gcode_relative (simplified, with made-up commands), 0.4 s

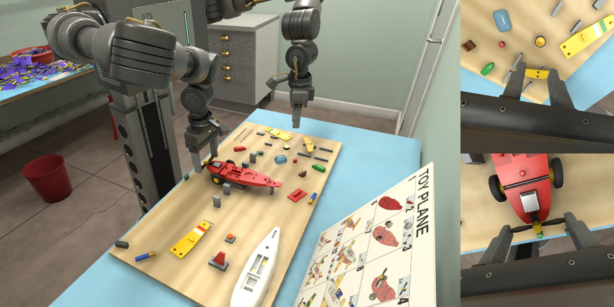R 359 -108 859, 2 0 -100, 19 -98 0, 79. L 501 164 918, 0 0 -100, -53 85 0, 34. Camera 883 -587 1364, -55 62 -56, 77 64 -4

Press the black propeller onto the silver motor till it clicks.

T1 G91 G1 X-0.5 Y0.1 Z9.0 A0.0 B0.0 C0.0 S94.1
